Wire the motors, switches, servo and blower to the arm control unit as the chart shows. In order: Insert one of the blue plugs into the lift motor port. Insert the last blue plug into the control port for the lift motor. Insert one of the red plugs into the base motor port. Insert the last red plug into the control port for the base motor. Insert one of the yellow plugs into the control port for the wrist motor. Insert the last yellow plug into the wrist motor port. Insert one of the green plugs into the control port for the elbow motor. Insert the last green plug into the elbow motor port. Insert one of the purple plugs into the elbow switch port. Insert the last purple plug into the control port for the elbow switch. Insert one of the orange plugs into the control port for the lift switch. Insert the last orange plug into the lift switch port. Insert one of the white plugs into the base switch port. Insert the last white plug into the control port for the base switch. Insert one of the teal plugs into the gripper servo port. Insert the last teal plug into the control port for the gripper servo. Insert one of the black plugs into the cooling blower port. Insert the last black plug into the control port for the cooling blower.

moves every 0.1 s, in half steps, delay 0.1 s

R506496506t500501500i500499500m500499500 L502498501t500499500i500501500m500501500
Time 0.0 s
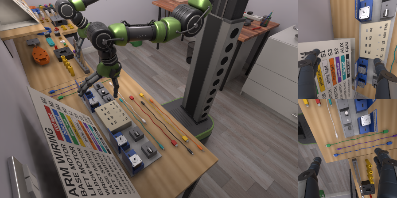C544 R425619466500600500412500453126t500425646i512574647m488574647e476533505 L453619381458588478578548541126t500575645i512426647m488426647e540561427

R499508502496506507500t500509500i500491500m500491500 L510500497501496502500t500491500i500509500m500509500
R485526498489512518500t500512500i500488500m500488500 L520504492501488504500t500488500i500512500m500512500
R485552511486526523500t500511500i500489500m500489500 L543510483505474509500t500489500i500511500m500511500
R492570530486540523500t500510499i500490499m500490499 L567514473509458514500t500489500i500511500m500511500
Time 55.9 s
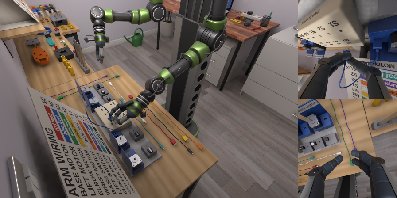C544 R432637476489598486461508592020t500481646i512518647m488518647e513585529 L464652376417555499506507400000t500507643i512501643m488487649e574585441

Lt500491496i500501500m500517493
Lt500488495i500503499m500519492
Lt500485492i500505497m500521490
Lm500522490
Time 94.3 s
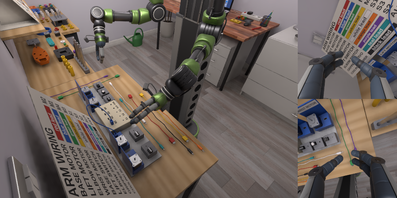C544 R432637476489598486461508592020t500481646i512518647m488518647e513585529 L493619346432517429472584547019t500518645i512482646m488483646e575584453

L525506486561468523500
L525508492561470523500
L526508496563470522500
L524506503563470521500
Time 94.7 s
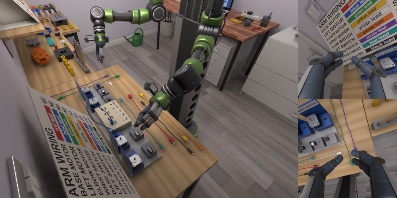C544 R432637476489598486461508592020t500481646i512518647m488518647e513585529 L498621343442537427451556567019t500518645i512482646m488483646e572584451

L521506508565472520500
L520506517566474517500
L521504521568474517500
L521500527567476515500
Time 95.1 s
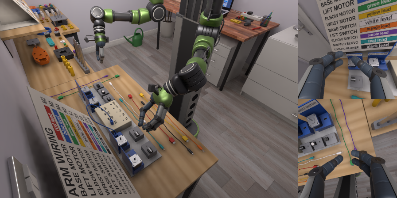C544 R432637476489598486461508592020t500481646i512518647m488518647e513585529 L501623346449559438435520573019t500518645i512482646m488483646e570585449

L520496532567478513500
L517494536562482510500
L515494535554486506500
L511494528541490504500
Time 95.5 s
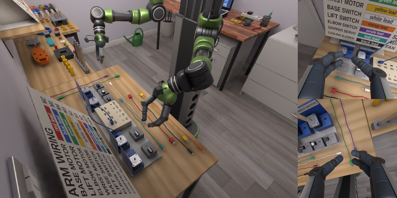C544 R432637476489598486461508592020t500481646i512518647m488518647e513585529 L504622352451576458426488566019t500518645i512482646m488483646e569585447

L508494520528494504500
hold
hold
hold
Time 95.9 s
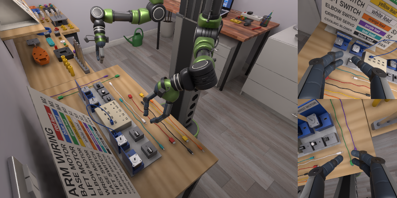C544 R432637476489598486461508592020t500481646i512518647m488518647e513585529 L505622355451581467424479562019t500518645i512482646m488483646e568585446

L502498501500498500500
hold
hold
hold
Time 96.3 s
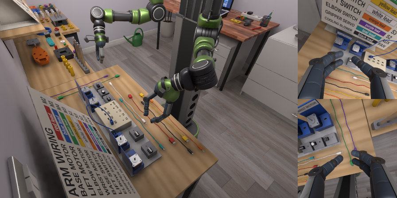C544 R432637476489598486461508592020t500481646i512518647m488518647e513585529 L505622355451581466424479561019t500518645i512482646m488483646e568585446

B500507500
B500518500
B499532499
B499543499
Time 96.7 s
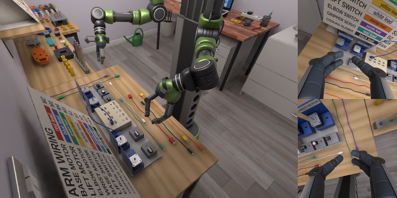C544 R435638472489598486461509592020t500481646i512518647m488518647e517585523 L509621351452581466424480561019t500518645i512482646m488483646e572585440

B499552499
B499558499
B499560499
B499559499
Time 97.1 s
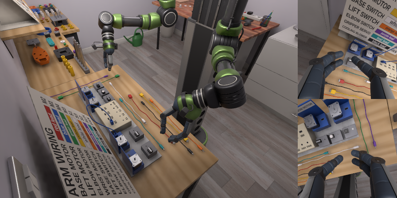C544 R453637449489598486461508592020t500481646i512518647m488518647e532585504 L526622327451581467424479561019t500518645i512482646m488483646e587585421

B499554499
B499547499
B499538499
B499526500
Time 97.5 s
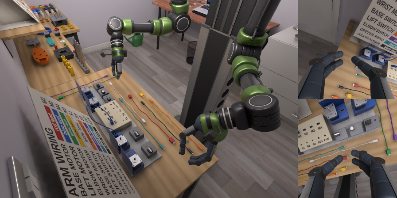C544 R464637435488598487462508592020t500481646i512518647m488518647e544585488 L536622313451581467424479562019t500518645i512482646m488483646e599585405

B500513500
hold
hold
hold
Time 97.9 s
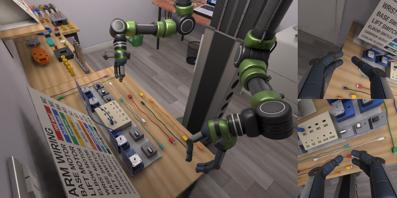C544 R465637434489598486462509592020t500481646i512518647m488518647e546585485 L537622312451581467424479562019t500518645i512482646m488483646e601585402

hold
hold
hold
hold
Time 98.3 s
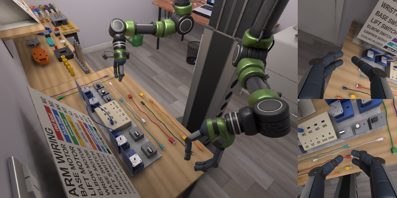C544 R465637433489598486462508592020t500481646i512518647m488518647e546585485 L538622311451581467424479562019t500518645i512482646m488483646e601585402

hold
hold
hold
hold
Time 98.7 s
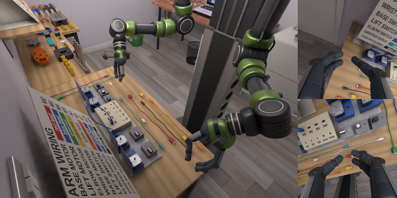C544 R465637433489598486462508592020t500481646i512518647m488518647e546585485 L538622311451581467424479562019t500518645i512482646m488483646e601585402

R501500502502496506500t500499500i500501500m500501500
R499502502504488511500t500497500i500503500m500503500
R497506505505478522500
R494508508507468529500
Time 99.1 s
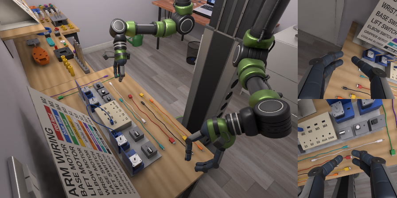C544 R464638434482597487453503588025t500478646i512520647m488520647e547585486 L538622311451581467424479562019t500518645i512482646m488483646e601585402

R494508508509458537500
R492504507511450543500
R495502504512444546500
R499502502512442546500
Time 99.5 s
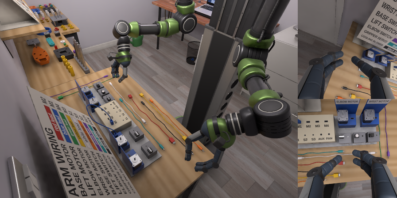C544 R463639435464592486433485573026t500478646i512521647m488521647e551584488 L538622311451581467424479562019t500518645i512482646m488483646e601585402

R504500499513440544500
R508498498512438540500
R511496495514436538500
R515496495514436538500
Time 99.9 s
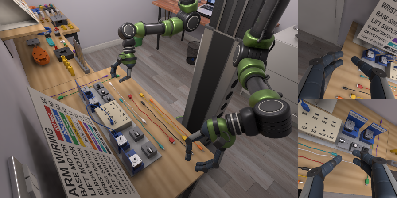C544 R463639434448582476418460542026t500478646i512521647m488521647e556583491 L538622311451581467424479562019t500518645i512482646m488483646e601585402

R520496492515436535500
R525496492514434533500
R529496491514434531500
R533500490515432529500
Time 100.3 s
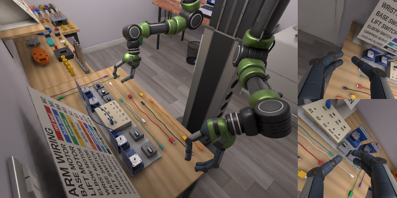C544 R468638431445572459421439498026t500478646i512521647m488521647e560581495 L538622311451581467424479562019t500518645i512482646m488483646e601585402

R531504486517432528500
R529508479516432526500
R523514474515430523500
R522520468517430520500
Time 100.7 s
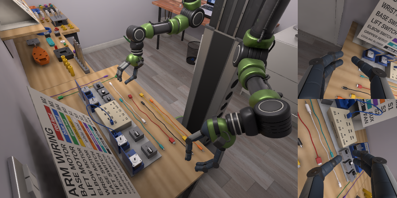C544 R472639428453569446437430465026t500478646i512521647m488521647e560580497 L538622311451581467424479562019t500518645i512482646m488483646e601585402

R519526467518430518500
R521528466518430518500
R522528468517430516500
R525528472517428516500
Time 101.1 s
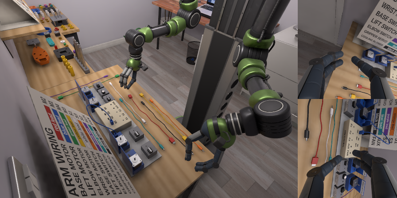C544 R476644421472572437467431436026t500478646i512521647m488521647e555582497 L538622311451581467424479562019t500518645i512482646m488483646e601585402

R526530475519428513500
R528530481521428513500
R526530484521430513500
R528530489522430510500
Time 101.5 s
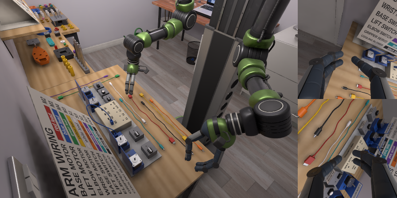C544 R481650417494578438505438421026t500478646i512521647m488521647e549583495 L538622311451581467424479562019t500518645i512482646m488483646e601585402

R527528494524430509500
R527528498523430508500
R521526502523430508500
R521526506525430507500
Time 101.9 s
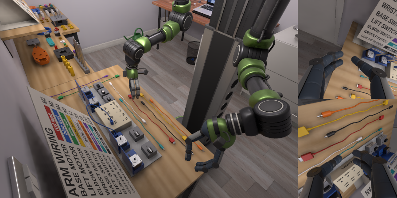C544 R486655417514587452542451424026t500478646i512521647m488521647e544585492 L538622311451581467424479562019t500518645i512482646m488483646e601585402

R517522509527430506500
R515520514529430506500
R511516515528430504500
R507514517530430503500
